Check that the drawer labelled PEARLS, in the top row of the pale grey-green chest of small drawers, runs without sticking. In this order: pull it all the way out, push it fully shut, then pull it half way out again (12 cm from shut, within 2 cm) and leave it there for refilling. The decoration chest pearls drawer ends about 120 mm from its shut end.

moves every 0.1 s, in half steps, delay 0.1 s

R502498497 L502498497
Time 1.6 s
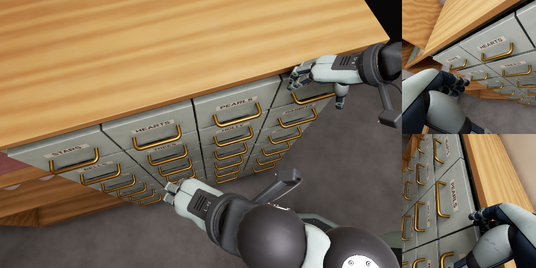C569 R551620314500600500413500549081t513490603i518589604m503589605r489590602e634589311 L495617262500600499587500451081t513510603i518411604m503411605r489410602e546577188

L505504499503504502500t500497501i500501501m500501500r500502500
L511512502510508506500t500492502i500504501m500502500r500504500
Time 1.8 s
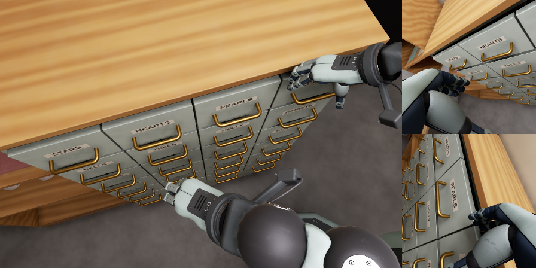C569 R551620314500600500413500549081t513490603i518589604m503589605r489590602e634589311 L495617262499600500587501450081t513510603i518411604m503411605r489410602e546577187

L517518506520514510500t500497501i500503501m500503500r500503500
R499498495 L523522512526518511500t500493502i500504501m500503500r500505500
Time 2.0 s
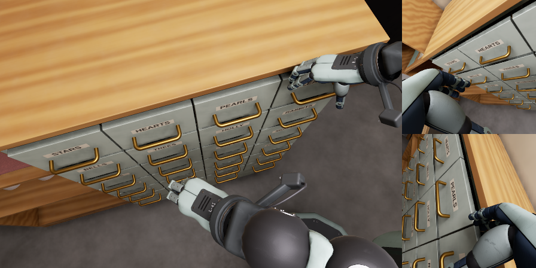C569 R551620314500600500413500549081t513490603i518589604m503589605r489590602e634589311 L496619264496600506584507446078t513505605i518416606m503412605r489413602e543577182

L527526516529522513500t500483503i500508502m500506501
L528528519528522515500t500499500i500499499m500503500
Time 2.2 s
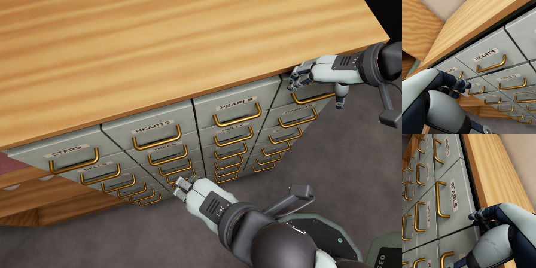C569 R551620313500600500413500549081t513490603i518589604m503589605r489590602e633589311 L499622266492598517579517441070t513500606i518420607m503415605r490416602e539578175

L528528519528522515500t500502499i500497499m500504500r500504500
R503500499 L530530520528522515500t500506498i500496498m500504500
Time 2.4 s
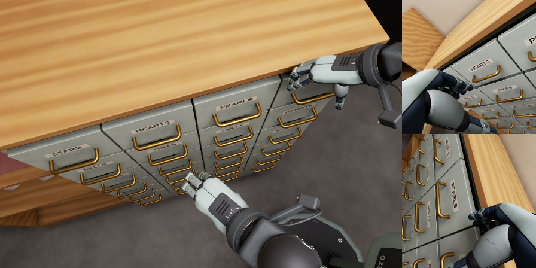C569 R551620313500600500413500549081t513490603i518589604m503589605r489590602e633589311 L502625268488595528573528437068t513500606i517421607m503417605r490418602e536580171

L529532518529522513500i500501498m500505499r500505500
L528534519529524513500t500500499i500502498m500504500
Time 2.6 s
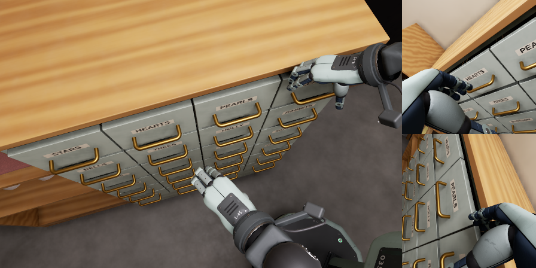C569 R551620314500600500413500549081t513490603i518589604m503589605r489590602e634589311 L505628271486591539566538435068t513501605i517421607m503420605r490420602e532582167

L524534519528522515500t500498499i500504498m500505500r500505500
L522534518528522515500t500497499i500500499m500504500
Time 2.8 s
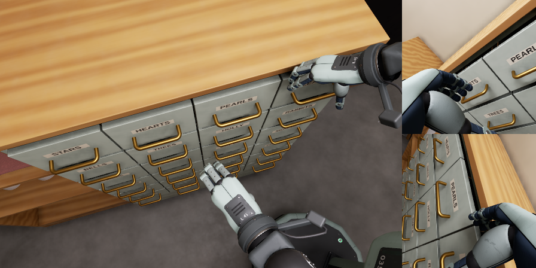C569 R551620313500600500413500549081t513490603i518589604m503589605r489590602e634589311 L507632274485586549558548434065t513501605i517424605m503423605r490423602e528585166

L524532519528522515500t500496500i500502500m500505500r500505500
L524530519529522513500t500494500i500505500m500504500r500504500
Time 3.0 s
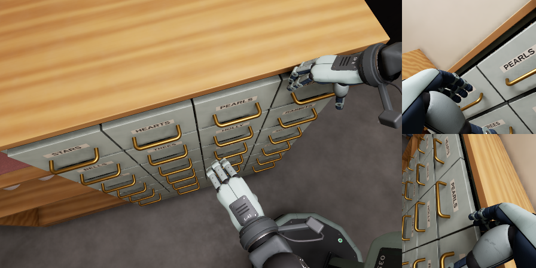C569 R551620314500600500413500549081t513490603i518589604m503589605r489590602e634589311 L510635276485579559550558435061t513498604i517424605m504426605r490426602e523589165

L524528522528522512500t500494500m500505500r500505500
L523528523527522514500t500495500i500505500m500504500r500504500
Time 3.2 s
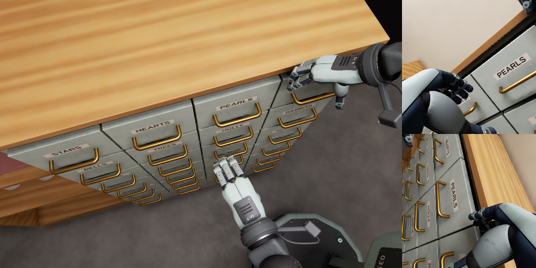C569 R551620313500600500413500549081t513490603i518589604m503589605r489590602e634589311 L512638279487572568542566438054t513495604i517428605m504428605r490429602e517594166

L522528525528522515500t500495500i500505500m500505500r500505500
L520528526530522516500t500495500i500505500m500504500r500504500
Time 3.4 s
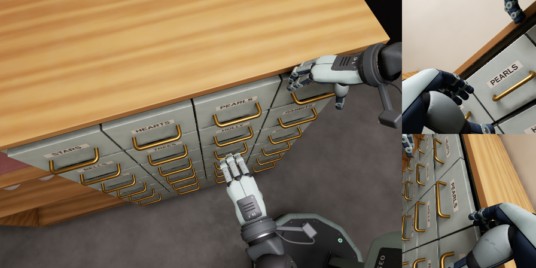C569 R551620313500600500413500549081t513490603i518589604m503589605r489590602e634589311 L515641282489564576533574442049t513492604i517431605m504431605r490431602e510602167

L519526527529522513500t500495500i500505500m500505500r500504500
L516526528529524513500t500496500
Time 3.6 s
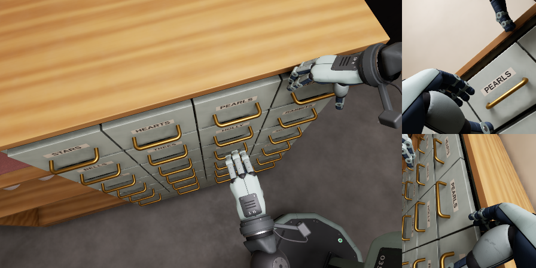C569 R551620313500600500413500549081t513490603i518589604m503589605r489590602e634589311 L517645286493554584523583449041t513488604i517434605m504435605r490434602e504612171

L515524530530524516500t500495500i500503500m500502500
L512524531530522516500t501484498i500509499m500504499
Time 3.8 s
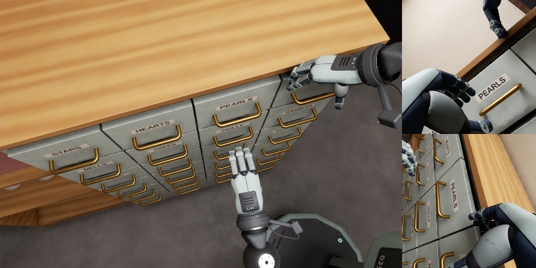C569 R551620313500600500413500549081t513490603i518589604m503589605r489590602e634589311 L518646289497547588517588455038t513487604i517436605m504436605r490435602e500622176

L510520534530522516500t500499500i500501500m499500500
L506518536530524516500i500498500m500499500
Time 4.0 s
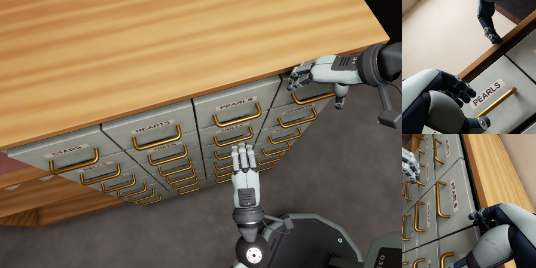C569 R551620313500600500413500549081t513490603i518589604m503589605r489590602e634589311 L519649293501537593508593463027t513479604i517440605m503438605r490435602e499630181

L504514533527520514500
L502508527520516510500
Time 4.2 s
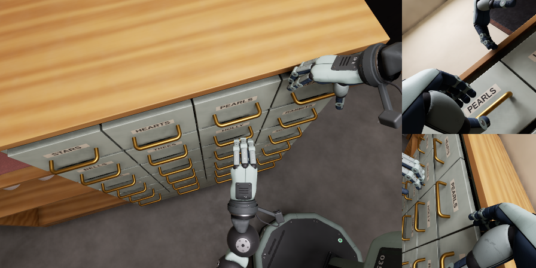C569 R551620314500600500413500549081t513490603i518589604m503589605r489590602e634589311 L519650297507528596501596472035t513484604i517437605m503436605r490435602e498636187

L502500515513510505500
hold
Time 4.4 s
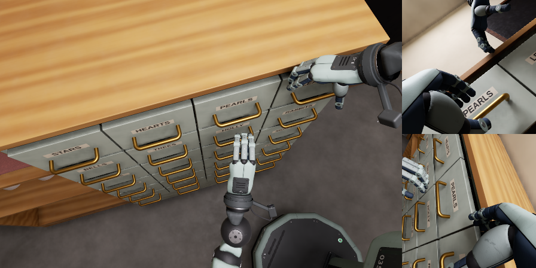C569 R551620314500600500413500549081t513490603i518589604m503589605r489590602e634589311 L519650299510523597497597477037t513485604i517436605m504436605r490435602e499639190

hold
hold
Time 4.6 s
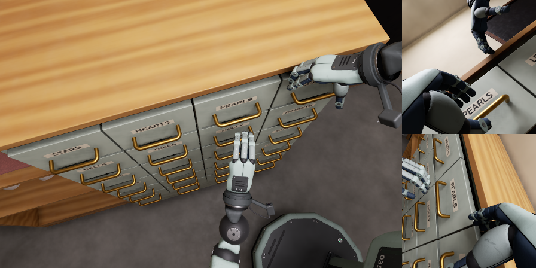C569 R551620314500600500413500549081t513490603i518589604m503589605r489590602e634589311 L519650299511522597497597478037t513485604i517436605m504436605r490435602e499640190

hold
hold
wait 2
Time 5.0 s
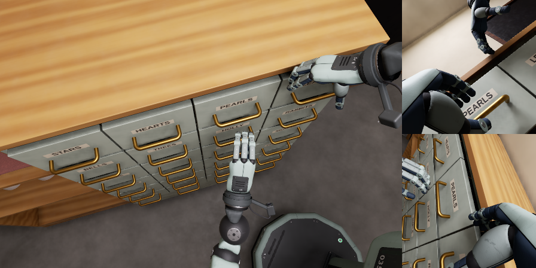C569 R551620314500600500413500549081t513490603i518589604m503589605r489590602e634589311 L519650299511523597497597478037t513485604i517436605m504436605r490435602e499640190

L500498496
hold
hold
